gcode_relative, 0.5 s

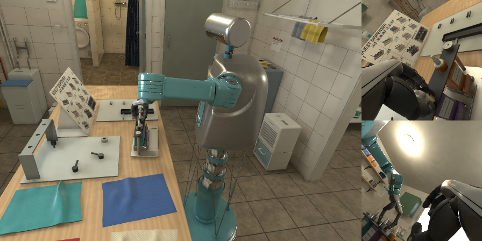R 332 -189 205, 40 84 -37, 16 33 93, 22, tips 17 21 106, 17 73 108, 6 44 74. L 446 71 148, 1 0 -100, -94 34 0, 26, tips 16 -27 124, 23 -67 125, 6 -67 125. Base. Camera 143 1079 740, 7 -87 -49, -99 -13 8

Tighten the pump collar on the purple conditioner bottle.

T1 G91 G1 X0.0 Y0.0 Z0.0 A0.0 B0.0 C0.0 S22.3
T2 G91 G1 X-1.1 Y0.5 Z-0.3 A-0.3 B0.3 C-37.1 S10.7
